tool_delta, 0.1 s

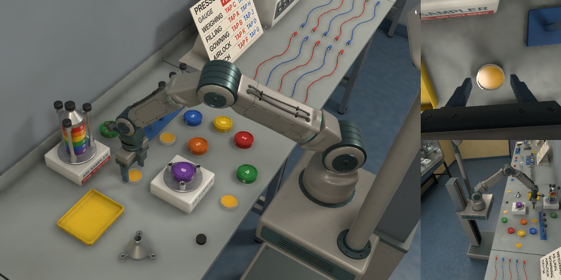R -151 1216 1044, 0 100 0, 52 0 85, 70. Base. Camera 1249, 6 71 70, 100 -8 0

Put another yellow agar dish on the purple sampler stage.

R500500511500500500497 B500500500
